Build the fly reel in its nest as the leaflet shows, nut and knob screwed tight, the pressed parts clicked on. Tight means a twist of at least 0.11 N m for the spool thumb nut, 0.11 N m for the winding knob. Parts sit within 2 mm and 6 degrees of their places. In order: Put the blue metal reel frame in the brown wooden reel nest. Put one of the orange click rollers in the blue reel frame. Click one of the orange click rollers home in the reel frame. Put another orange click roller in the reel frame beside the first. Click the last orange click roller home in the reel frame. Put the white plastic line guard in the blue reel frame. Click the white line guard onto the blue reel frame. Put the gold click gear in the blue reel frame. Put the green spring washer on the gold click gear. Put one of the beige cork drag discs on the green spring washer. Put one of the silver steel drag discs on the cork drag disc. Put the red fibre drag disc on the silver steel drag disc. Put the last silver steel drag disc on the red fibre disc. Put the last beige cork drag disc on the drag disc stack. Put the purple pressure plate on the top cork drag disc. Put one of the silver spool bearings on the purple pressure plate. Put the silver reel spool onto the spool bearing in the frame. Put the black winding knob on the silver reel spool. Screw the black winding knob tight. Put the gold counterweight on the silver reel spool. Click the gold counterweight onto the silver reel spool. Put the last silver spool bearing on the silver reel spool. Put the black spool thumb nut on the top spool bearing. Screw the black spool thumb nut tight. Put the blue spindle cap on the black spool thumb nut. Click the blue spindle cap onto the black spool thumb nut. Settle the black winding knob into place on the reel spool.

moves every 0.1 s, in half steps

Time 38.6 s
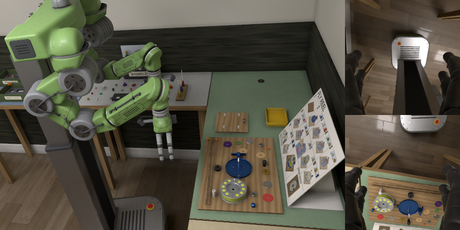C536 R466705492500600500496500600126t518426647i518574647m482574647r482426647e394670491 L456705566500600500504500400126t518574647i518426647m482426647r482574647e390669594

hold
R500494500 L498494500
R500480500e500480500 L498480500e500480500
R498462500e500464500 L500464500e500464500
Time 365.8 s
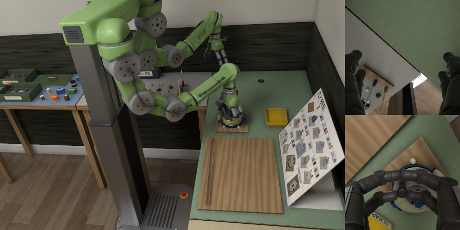C536 R538739572500600500435500576000t518492630i518505631m482514630r482485630e472691535 L532713668500600500554500416126t518574647i518426647m482426647r482574647e474675624

R494498500500508500500i500497498
R494498500500508500500
R494498500500508500500
R494498500499510498500
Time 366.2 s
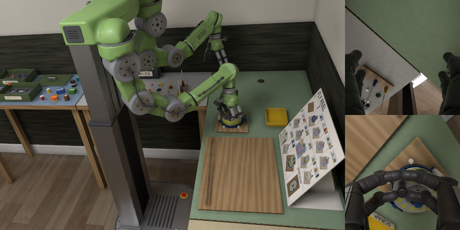C536 R538739572499600500440500580000t518492630i518504631m482514630r482485630e472691535 L532713668500600500554500416126t518574647i518426647m482426647r482574647e474675624

R494498500499510498500
R494500500500508500500
R494500500500506500500t500501499i500498498
R496498499500504500500t500497499i500503499m500500499r500500499
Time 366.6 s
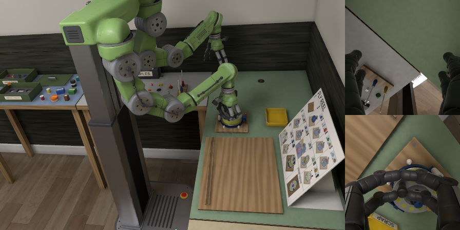C536 R537739572500600499444500583000t518492630i518505631m482514630r482485630e471692535 L532713668500600500554500416126t518574647i518426647m482426647r482574647e474675624

Rt500491500i500511500m500504500r500497500
Rt500487502i500516500m500507500r500495500
Rt500490502m500506501r500495501
Rt500495500
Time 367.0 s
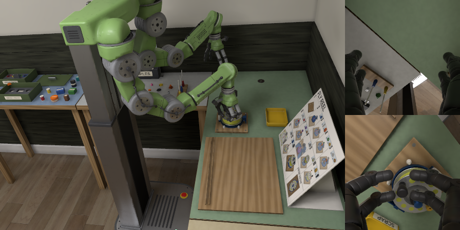C536 R537739572500600499444500583022t518480632i518518630m482519630r482480630e471692535 L532713668500600500554500416126t518574647i518426647m482426647r482574647e474675624

Rt500499499
Rr500499500
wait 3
R497478499
R497456499
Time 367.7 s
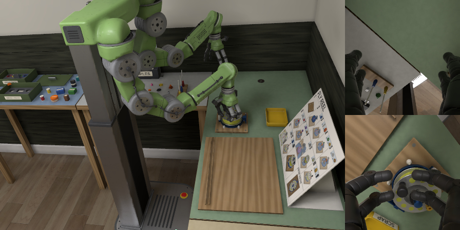C536 R537738572500600499444500583026t518479631i518521630m482521631r482479631e471691535 L533713668500600500554500416126t518574647i518426647m482426647r482574647e474675624

R489434499
R477424501t500498500i500503500m500503500r500498500
R460422507t500492500i500508500m500509500r500492500
R446430509t500488503i500513504m500514504r500487504
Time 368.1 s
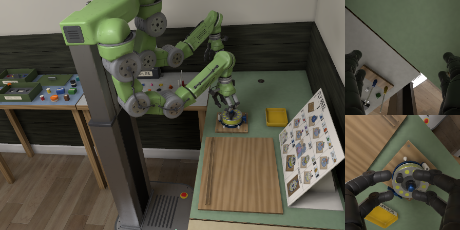C536 R533723573501600500444500583032t518476631i518524630m482524631r482476631e470686535 L533713668500600500554500416126t518574647i518426647m482426647r482574647e474675624

R448444509t500487508i500516511m500513509r500487509
R460458505t500485515i500516515m500516515r500484515
R476478504501500502500m500511511r500489511
Ri500505505r500493506
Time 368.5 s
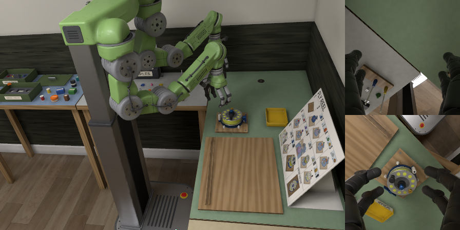C536 R524714574501600500444500583070t518458645i518544645m482543645r482457645e465680534 L532713668500600500554500416126t518574647i518426647m482426647r482574647e474675624

R497498499t500497502
Rt500499500
hold
hold
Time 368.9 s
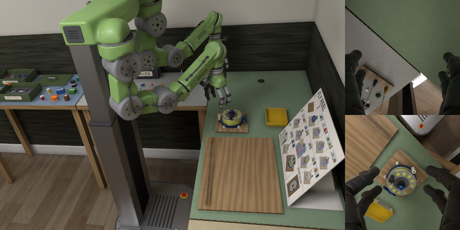C536 R525714575500600500444500583073t518456647i518545646m482545646r482455647e465680534 L533713668500600500554500416126t518574647i518426647m482426647r482574647e474675624

Rt500499500
hold
R496500499
hold
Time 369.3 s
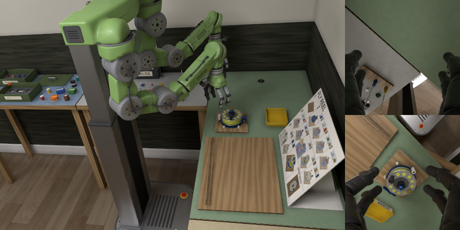C536 R524714575500600500444500583074t518455647i518545646m482545646r482455647e465680534 L532713668500600500554500416126t518574647i518426647m482426647r482574647e474675624

hold
hold
hold
hold
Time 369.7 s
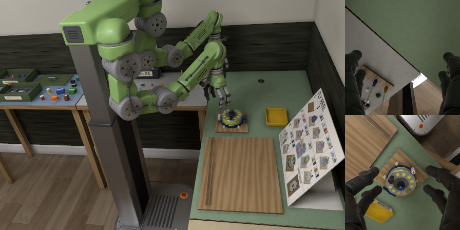C536 R524714575500600500444500583074t518455647i518545646m482545646r482455647e465680534 L532713668500600500554500416126t518574647i518426647m482426647r482574647e474675624

done
